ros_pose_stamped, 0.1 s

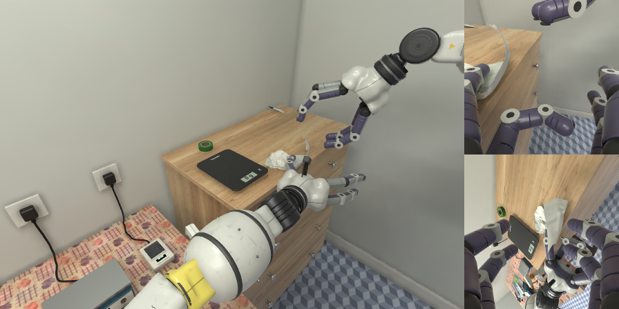R 791 -562 1109, 53 35 -77, -64 -43 -63, 112, tips 30 -75 235, 29 63 235, -29 62 235, -29 -66 235. L 737 -552 941, 30 -93 -22, -95 -32 5, 202, tips 29 125 233, 29 -117 235, -29 35 156, -29 117 235. Camera 308 116 1485, 71 -47 -52, -57 -82 -2
right_pose: {position: {x: 0.7911, y: -0.5621, z: 1.1086}, orientation: {x: -0.830, y: 0.445, z: -0.162, w: 0.295}}
right_gripper: {position: 0.1121}
right_thumb: {thumb_x: 0.0296, thumb_y: -0.0746, thumb_z: 0.2349}
right_index: {index_x: 0.0295, index_y: 0.0631, index_z: 0.2348}
right_middle: {middle_x: -0.0295, middle_y: 0.0617, middle_z: 0.2347}
right_ring: {ring_x: -0.0295, ring_y: -0.0658, ring_z: 0.2350}
left_pose: {position: {x: 0.7374, y: -0.5522, z: 0.9413}, orientation: {x: 0.645, y: -0.443, z: 0.495, w: 0.378}}
left_gripper: {position: 0.2017}
left_thumb: {thumb_x: 0.0295, thumb_y: 0.1250, thumb_z: 0.2328}
left_index: {index_x: 0.0295, index_y: -0.1167, index_z: 0.2346}
left_middle: {middle_x: -0.0295, middle_y: 0.0346, middle_z: 0.1556}
left_ring: {ring_x: -0.0295, ring_y: 0.1166, ring_z: 0.2346}

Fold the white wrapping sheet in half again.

right_pose: {position: {x: 0.7708, y: -0.5737, z: 1.0715}, orientation: {x: -0.829, y: 0.445, z: -0.160, w: 0.298}}
right_gripper: {position: 0.0929}
right_thumb: {thumb_x: 0.0296, thumb_y: -0.0640, thumb_z: 0.2349}
right_index: {index_x: 0.0295, index_y: 0.0511, index_z: 0.2348}
right_middle: {middle_x: -0.0295, middle_y: 0.0496, middle_z: 0.2347}
right_ring: {ring_x: -0.0295, ring_y: -0.0539, ring_z: 0.2350}
left_pose: {position: {x: 0.7374, y: -0.5525, z: 0.9393}, orientation: {x: 0.650, y: -0.437, z: 0.490, w: 0.383}}
left_thumb: {thumb_x: 0.0295, thumb_y: 0.1251, thumb_z: 0.2328}
left_index: {index_x: 0.0295, index_y: -0.1165, index_z: 0.2341}
left_middle: {middle_x: -0.0295, middle_y: 0.0345, middle_z: 0.1563}
left_ring: {ring_x: -0.0295, ring_y: 0.1169, ring_z: 0.2345}
